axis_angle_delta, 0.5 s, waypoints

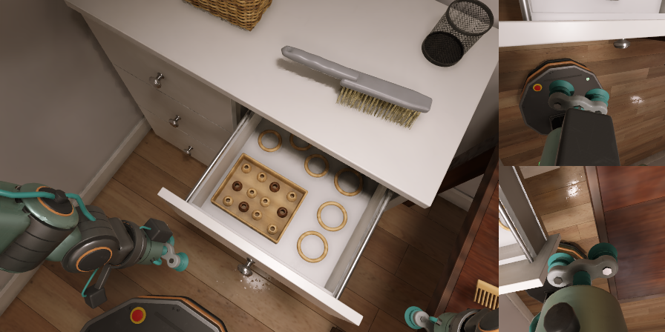R 531 -349 806, 0 0 -100, 0 -100 0, 40. L 406 64 758, 21 -37 -90, -27 -91 31, 40. Camera 436 -72 1381, 28 17 -95, 54 -84 1

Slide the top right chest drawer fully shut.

right position: 0.0 0.0 0.0
left position: -0.2 -3.8 -4.6; rotation: -0.70 -0.55 0.46 20.0
